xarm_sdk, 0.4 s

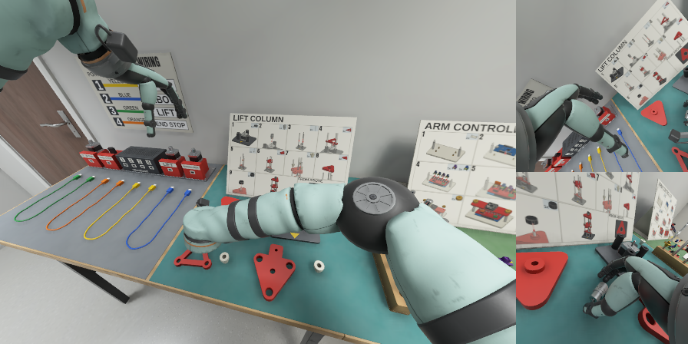R 485 145 18, 33 21 -92, 54 -84 0, 50, tips 13 8 104, 20 71 105, 5 71 105. L 484 285 342, 0 0 -100, -100 0 0, 81, tips 13 10 103, 20 -89 104, 6 -90 105. Base. Camera 190 23 465, 77 20 -60, 22 -97 -4
right.set_servo_cartesian([484.7, 145.4, 18.4, 179.7, -22.9, 32.6])
right.set_gripper_position(529)
right.move_thumb(12.6, 8.0, 104.4)
right.move_index(19.7, 70.6, 105.1)
right.move_middle(5.3, 71.0, 104.7)
left.set_servo_cartesian([483.6, 285.3, 342.4, 179.8, -0.1, -90.0])
left.set_gripper_position(850)
left.move_thumb(12.7, 10.3, 103.3)
left.move_index(19.7, -89.0, 104.3)
left.move_middle(5.5, -89.5, 105.2)
base.move(0.0, 0.0, 0.0)

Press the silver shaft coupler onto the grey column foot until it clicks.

right.set_servo_cartesian([485.6, 136.2, 54.4, 179.7, -22.9, 32.6])
right.set_gripper_position(535)
right.move_thumb(12.7, 8.0, 104.4)
right.move_index(19.7, 70.8, 105.1)
right.move_middle(5.3, 71.1, 104.6)
left.set_servo_cartesian([483.6, 285.5, 342.4, 179.8, -0.1, -90.0])
left.set_gripper_position(670)
left.move_thumb(12.7, -1.9, 104.4)
left.move_index(19.7, -73.5, 105.7)
left.move_middle(5.5, -76.9, 105.2)
base.move(0.3, 0.1, 0.0)
